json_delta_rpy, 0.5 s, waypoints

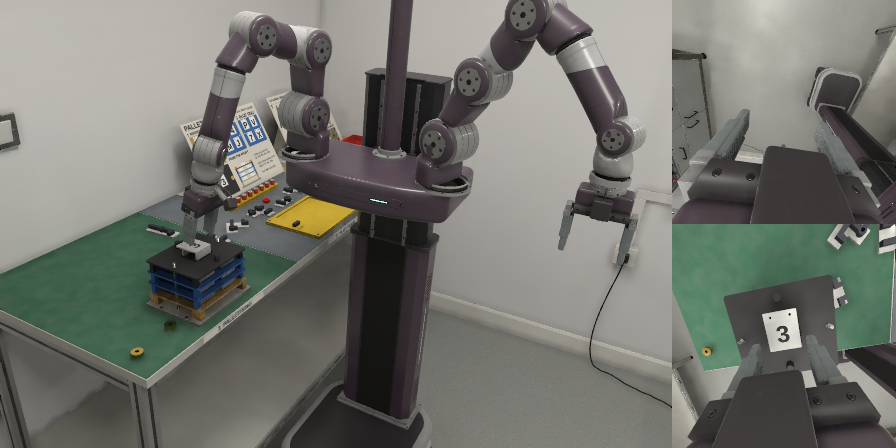R 326 -319 190, 0 -22 -97, -100 0 0, 62. L 174 529 324, 0 0 -100, 0 -100 0, 94. Base. Camera 1266 546 817, -80 -42 -43, -48 88 4

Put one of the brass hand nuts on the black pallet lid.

{"right": {"position": {"x": 42.4, "y": 2.6, "z": 4.5}, "rotation": {"roll": 1.0, "pitch": 0.0, "yaw": 6.6}}, "left": {"position": {"x": 0.1, "y": 0.0, "z": 0.0}}, "base": {"forward": 0.2, "left": 0.0, "turn_left": 0.0}}
